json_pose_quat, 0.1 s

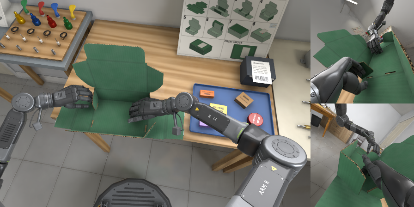R 435 -74 803, -1 36 -93, 10 93 36, 0, tips 56 104 74, 21 89 126, 5 88 126, -13 91 122, -32 97 106. L 485 152 831, 21 -50 -84, -32 78 -54, 20, tips 15 -29 124, 21 -64 125, 4 -64 125, -13 -65 122, -28 -67 110. Base. Camera 134 -151 1528, 46 3 -89, 4 -100 -1
{"right": {"position": [0.435, -0.074, 0.803], "rotation": [0.012, -0.048, -0.982, -0.183], "gripper": 0.000, "thumb": [0.056, 0.104, 0.074], "index": [0.021, 0.089, 0.126], "middle": [0.005, 0.088, 0.126], "ring": [-0.013, 0.091, 0.122], "little": [-0.032, 0.097, 0.106]}, "left": {"position": [0.485, 0.152, 0.831], "rotation": [0.055, -0.185, 0.942, -0.275], "gripper": 0.020, "thumb": [0.015, -0.029, 0.124], "index": [0.021, -0.064, 0.125], "middle": [0.004, -0.064, 0.125], "ring": [-0.013, -0.065, 0.122], "little": [-0.028, -0.067, 0.110]}, "base": [0.000, 0.000, 0.000]}

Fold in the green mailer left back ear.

{"right": {"position": [0.435, -0.074, 0.799], "rotation": [0.015, -0.050, -0.982, -0.179], "middle": [-0.001, 0.086, 0.125], "little": [-0.033, 0.099, 0.105]}, "left": {"position": [0.482, 0.129, 0.831], "rotation": [0.070, -0.229, 0.931, -0.277], "index": [0.021, -0.065, 0.126], "little": [-0.028, -0.068, 0.110]}}
